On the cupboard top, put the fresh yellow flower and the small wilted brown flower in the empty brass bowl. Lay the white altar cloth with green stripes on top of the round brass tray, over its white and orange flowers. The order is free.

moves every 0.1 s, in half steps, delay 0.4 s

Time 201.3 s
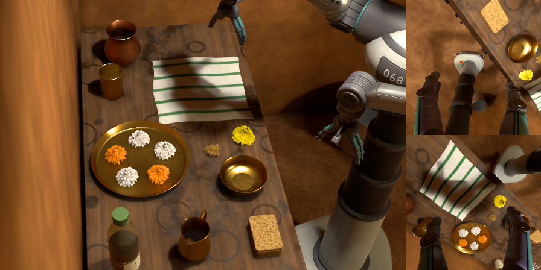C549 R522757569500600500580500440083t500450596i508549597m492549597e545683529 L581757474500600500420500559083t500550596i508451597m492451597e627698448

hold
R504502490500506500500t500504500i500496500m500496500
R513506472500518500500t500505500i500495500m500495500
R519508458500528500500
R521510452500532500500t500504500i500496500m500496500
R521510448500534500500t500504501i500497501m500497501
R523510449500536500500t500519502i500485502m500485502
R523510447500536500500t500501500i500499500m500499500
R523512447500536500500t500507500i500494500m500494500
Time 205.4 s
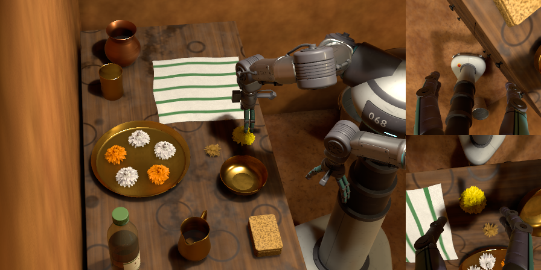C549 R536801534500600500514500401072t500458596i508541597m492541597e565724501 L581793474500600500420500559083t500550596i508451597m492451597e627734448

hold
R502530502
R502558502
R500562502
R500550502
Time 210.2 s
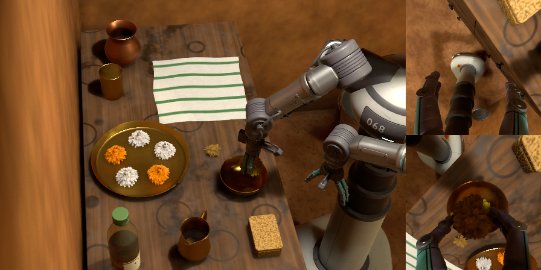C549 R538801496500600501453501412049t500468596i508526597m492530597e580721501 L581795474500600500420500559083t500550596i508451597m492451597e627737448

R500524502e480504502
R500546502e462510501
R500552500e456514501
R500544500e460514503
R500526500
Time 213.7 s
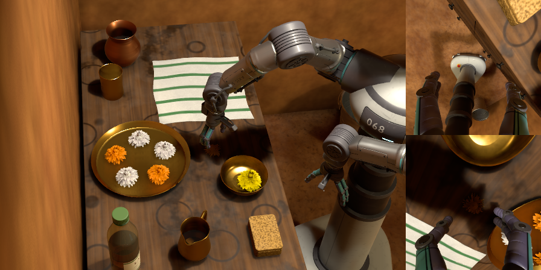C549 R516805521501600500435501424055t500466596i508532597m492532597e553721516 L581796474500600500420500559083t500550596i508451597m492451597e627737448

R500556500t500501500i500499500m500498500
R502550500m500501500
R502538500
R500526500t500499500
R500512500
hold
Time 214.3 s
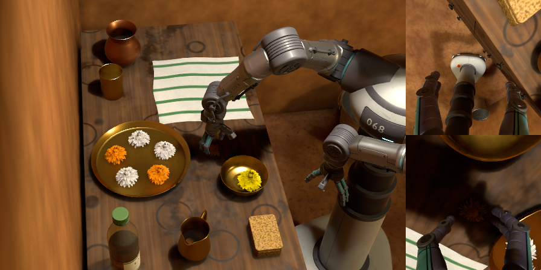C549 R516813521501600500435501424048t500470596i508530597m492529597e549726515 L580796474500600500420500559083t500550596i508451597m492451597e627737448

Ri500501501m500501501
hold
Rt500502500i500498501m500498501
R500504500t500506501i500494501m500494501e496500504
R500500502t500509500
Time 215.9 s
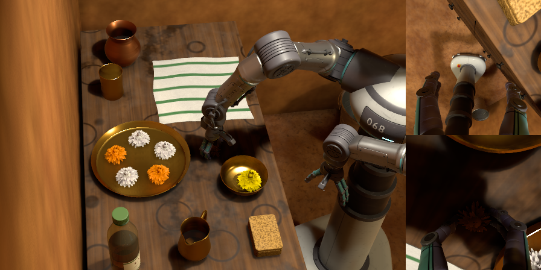C549 R516818521500600500435500424037t500477596i508525597m492526597e546729516 L581796474500600500420500559083t500550596i508451597m492451597e627737448

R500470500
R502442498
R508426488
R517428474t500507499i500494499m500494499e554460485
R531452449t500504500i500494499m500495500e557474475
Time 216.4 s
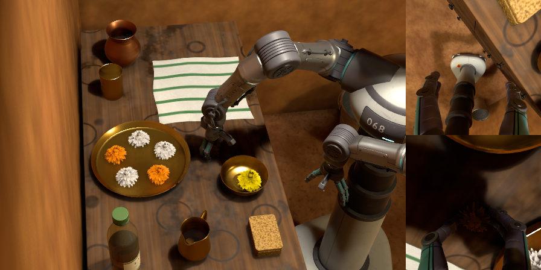C549 R516817521501600500435500424036t500478596i508524597m492526597e547728516 L581796474500600500420500559083t500550596i508451597m492451597e627737448

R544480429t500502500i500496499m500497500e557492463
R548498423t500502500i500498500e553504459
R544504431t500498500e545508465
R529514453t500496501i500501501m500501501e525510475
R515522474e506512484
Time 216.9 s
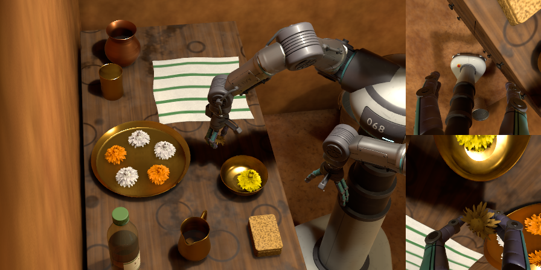C549 R519802515500600500435500424022t500485595i508519596m492518596e559719512 L581796474500600500420500559083t500550596i508451597m492451597e627737448

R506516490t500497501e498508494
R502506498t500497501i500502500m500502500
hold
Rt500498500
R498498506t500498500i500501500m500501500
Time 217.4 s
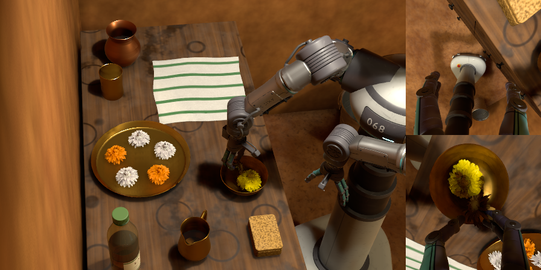C549 R528804500500600500435500424023t500483595i508518597m492518597e568722504 L581795474500600500420500559083t500550596i508451597m492451597e627737448

R479496530500498500500t500495500i500504500m500504500
R457496557500494500500t500492500i500508500m500508500
R440496577500492500500t500490500i500511500m500511500
R434494585500492502500t500490500i500511500m500511500e439498553
R432492588500490502500e439500559
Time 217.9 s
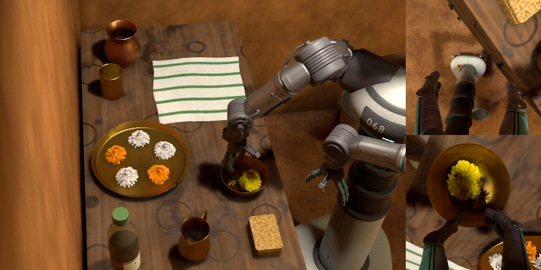C549 R528805501501600500435500424029t500479596i508520597m492520597e567722504 L581796474500600500420500559083t500550596i508451597m492451597e627737448

R432492590500490500500e443512551
R432494590502492500500e449520543
R432494590502492500500e451528541
R432492590500490500500e451534545
R434494589500490500500
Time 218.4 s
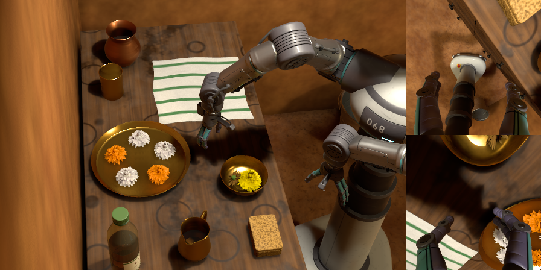C549 R511803522500600500441500419054t500467596i508532597m492532597e553722516 L581795474500600500420500559083t500550596i508451597m492451597e627737448

R438504581500492500500
R444516571500494502500
R465530545500496502500
R488538518
R498526502
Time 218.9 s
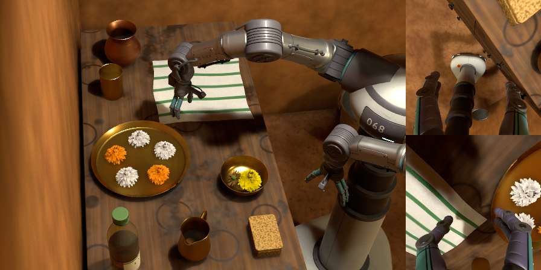C549 R493802546501600500448501415055t500466596i508533597m492533597e540729528 L581796474500600500420500559083t500550596i508451597m492451597e627737448

R500510500
hold
hold
R502516500
R502534500
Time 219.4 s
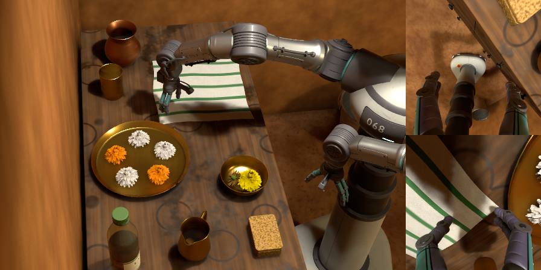C549 R487809554500600500450500413055t500466596i508533597m492533597e533739536 L581796474500600500420500559083t500550596i508451597m492451597e627737448

R502538500
R502532500
R502526500
R500520500
R500510500
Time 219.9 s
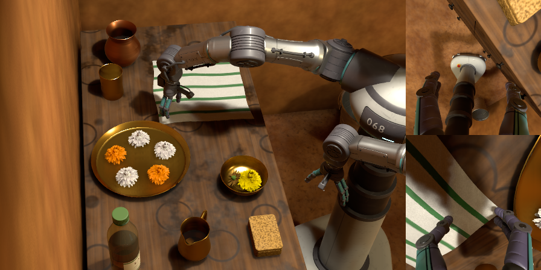C549 R487813554500600500450500413055t500466596i508533597m492533597e532741537 L581796474500600500420500559083t500550596i508451597m492451597e627737448

hold
hold
Rt500504500i500496500m500496500
R500508502t500506500i500494500m500494500
hold
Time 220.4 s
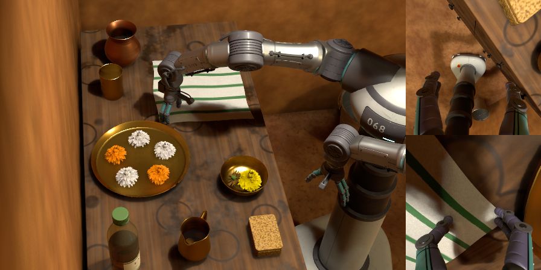C549 R488818554499600500450500413056t500466596i508533596m492533596e531745537 L581795474500600500420500559083t500550596i508451597m492451597e627737448

Ri500494501m500494501
Ri500494501m500494501
Rm500494501
Rt500499500
Ri500495500
R502508502i500495500m500495500
Ri500495500
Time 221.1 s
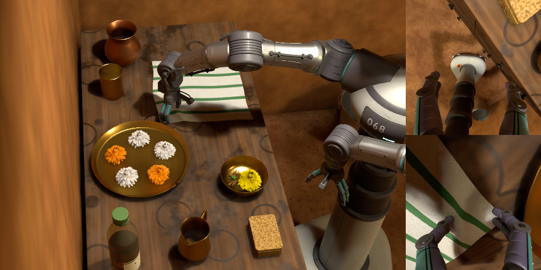C549 R487818554499600500450500413050t500469596i508530596m492530596e531745537 L581796474500600500420500559083t500550596i508451597m492451597e627737448

Ri500495500m500495500
Ri500495501m500494501
hold
Ri500495501
Ri500495500
Rm500495500
Ri500495500
Ri500495500
Rm500495500
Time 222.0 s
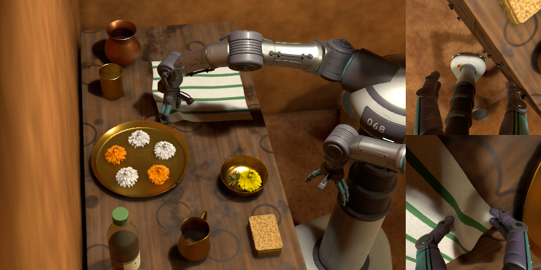C549 R487818554499600499450499413047t500468596i508526597m492526597e531745537 L581796474500600500420500559083t500550596i508451597m492451597e627737448

hold
Ri500495500
Rm500495501
hold
Ri500496501
Ri500496501
Ri500496500
Ri500495500m500495500
hold
Ri500496500
Ri500496500m500496500
Rm500496501
Ri500496501
Rm500496501
Ri500496501
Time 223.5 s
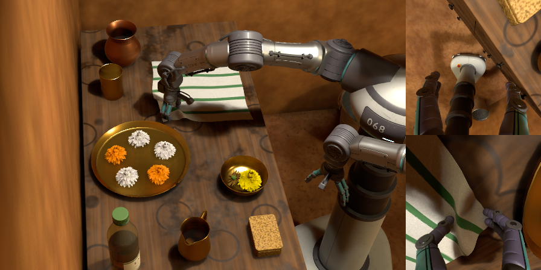C549 R487818554499600500450499413039t500468596i508517596m492519596e531745537 L581796474500600500420500559083t500550596i508451597m492451597e627737448

Ri500496500m500496500
Ri500495500m500496500
Rm500496500
Ri500496501
Ri500497501m500497501
Ri500496501m500497501
Ri500496501m500497501
Ri500496501m500497501
